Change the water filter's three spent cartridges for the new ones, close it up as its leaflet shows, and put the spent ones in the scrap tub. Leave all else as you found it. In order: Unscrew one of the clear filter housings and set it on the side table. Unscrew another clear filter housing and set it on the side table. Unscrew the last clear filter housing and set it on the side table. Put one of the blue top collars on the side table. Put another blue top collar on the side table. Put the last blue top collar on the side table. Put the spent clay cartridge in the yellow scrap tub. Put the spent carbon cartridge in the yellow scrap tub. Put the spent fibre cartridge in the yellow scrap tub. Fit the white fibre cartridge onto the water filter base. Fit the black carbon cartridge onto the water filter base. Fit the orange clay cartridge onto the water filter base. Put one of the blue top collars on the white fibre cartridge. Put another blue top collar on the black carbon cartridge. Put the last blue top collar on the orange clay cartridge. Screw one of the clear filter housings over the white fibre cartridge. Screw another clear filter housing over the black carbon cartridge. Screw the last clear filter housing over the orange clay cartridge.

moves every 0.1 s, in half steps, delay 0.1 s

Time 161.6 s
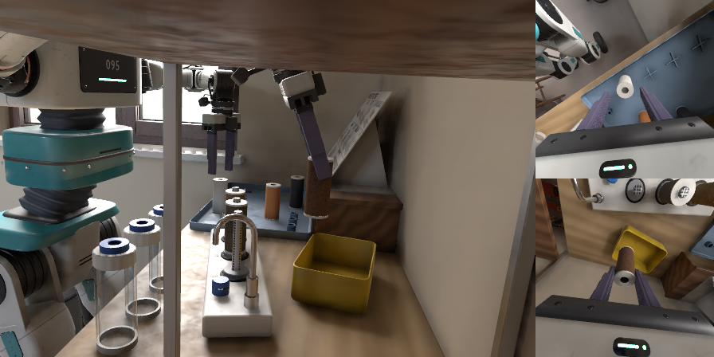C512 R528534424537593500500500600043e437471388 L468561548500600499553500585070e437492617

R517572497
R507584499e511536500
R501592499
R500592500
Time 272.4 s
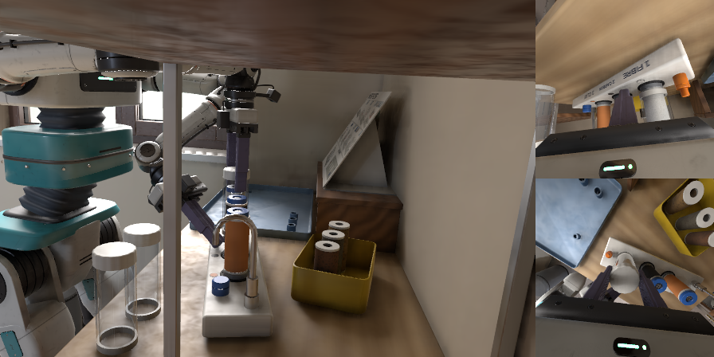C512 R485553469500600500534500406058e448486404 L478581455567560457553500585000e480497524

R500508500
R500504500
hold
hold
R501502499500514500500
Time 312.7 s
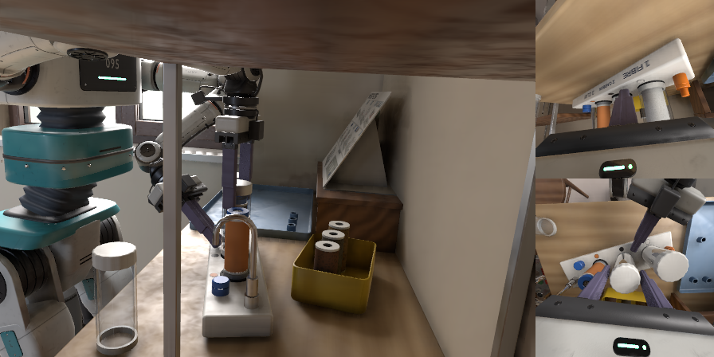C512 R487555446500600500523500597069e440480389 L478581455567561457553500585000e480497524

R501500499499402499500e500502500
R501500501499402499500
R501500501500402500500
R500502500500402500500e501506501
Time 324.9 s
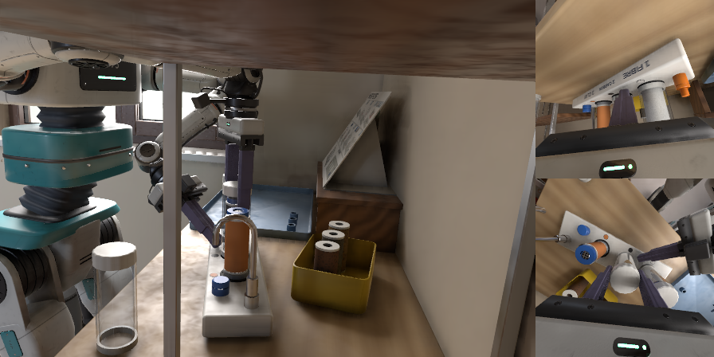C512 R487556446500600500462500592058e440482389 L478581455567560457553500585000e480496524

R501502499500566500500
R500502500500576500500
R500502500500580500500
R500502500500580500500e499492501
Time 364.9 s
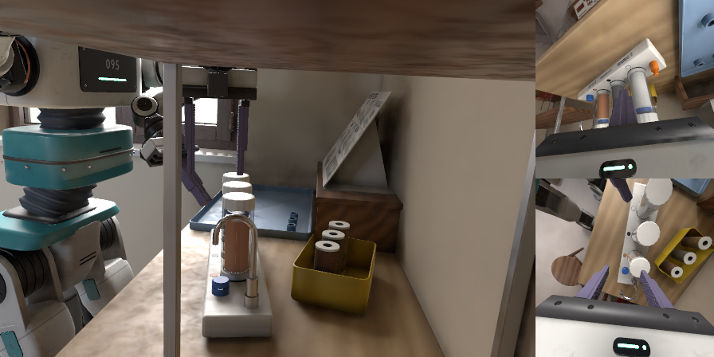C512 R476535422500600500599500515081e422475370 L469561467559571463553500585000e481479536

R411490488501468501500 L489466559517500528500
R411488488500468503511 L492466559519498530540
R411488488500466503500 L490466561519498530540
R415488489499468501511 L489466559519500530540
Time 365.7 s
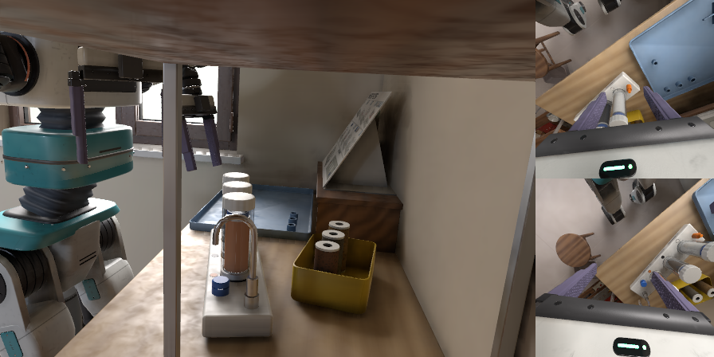C512 R440530417501600500582499558128e398477357 L464546493524596485552501585095e472464573

R487498499 L497484528510500516500
L499490518506500508500
hold
L500498503503500500500
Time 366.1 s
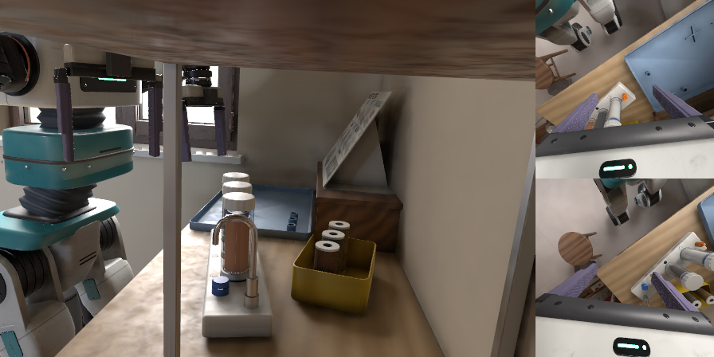C512 R437530417500600500579500561128e395477356 L463542500512599491552501585128e470465579

hold
hold
hold
hold
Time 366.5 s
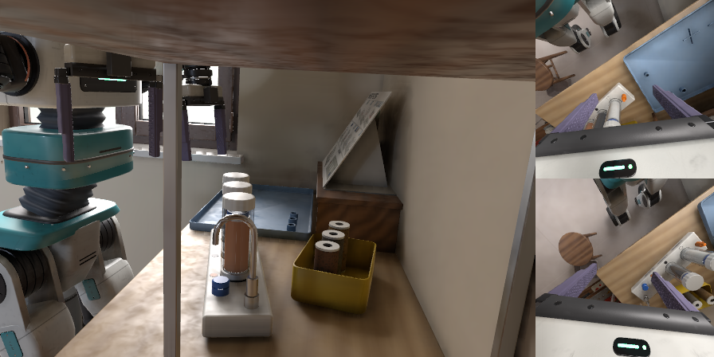C512 R437530417500600500579500561128e395477356 L463542500512599493552500585128e470464578

hold
hold
hold
hold
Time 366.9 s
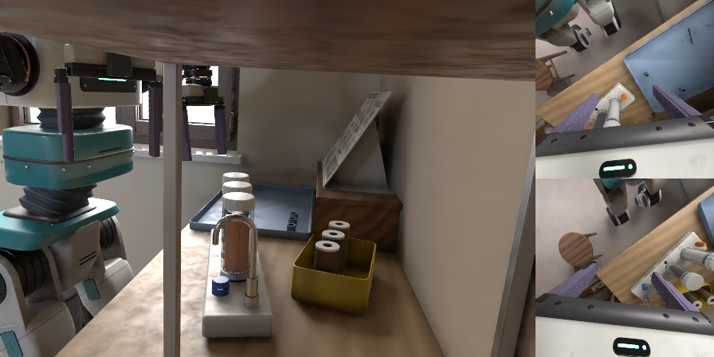C512 R437530417500600500579500561128e395477356 L463542500512599493552500585128e470464578

hold
hold
hold
hold
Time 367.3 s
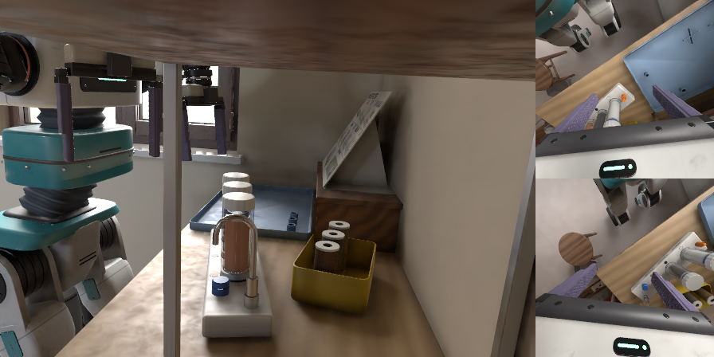C512 R437530417500600500579500561128e395477356 L463542500512599493552500585128e470464578

done
